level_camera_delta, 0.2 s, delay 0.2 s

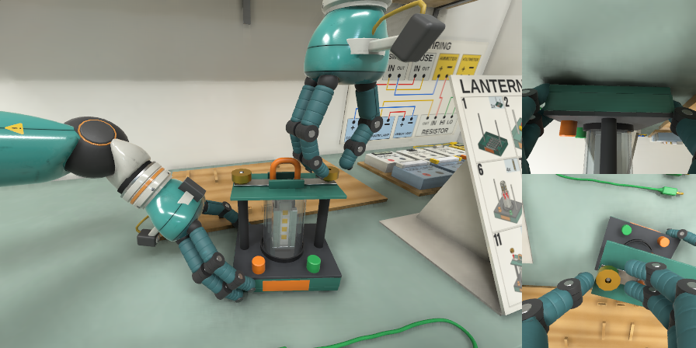R 88 88 241, 0 100 0, -93 0 -37, 29, tips 0 -23 146, 12 23 146, -12 22 147. L -29 235 240, 72 69 1, -1 0 100, 103, tips 0 61 145, 12 -60 147, -12 -59 147. Base. Head -16 24. Camera 1078, 0 41 91, 100 0 0

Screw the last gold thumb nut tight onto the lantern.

R499507501501388500501t500500500i500500500m500500500 L500500500500500500485t500462499i500531500m500531500 E500500
